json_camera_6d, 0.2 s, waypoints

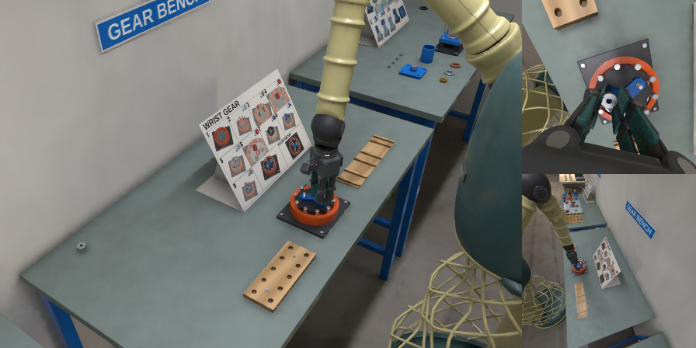R 175 55 1413, 1 78 63, -38 -58 72, 22. Base. Camera 1019, -1 -78 -62
{"arm": {"position": [0.175, 0.055, 1.413], "rotation": [-0.924, 0.246, -0.294, -0.383, -0.576, 0.722], "gripper": 0.022}, "base": [0.000, 0.000, 0.000]}

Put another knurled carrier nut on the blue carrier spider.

{"arm": {"position": [0.175, 0.056, 1.414], "rotation": [-0.924, 0.245, -0.294, -0.383, -0.575, 0.723], "gripper": 0.016}, "base": [0.000, 0.000, 0.000]}
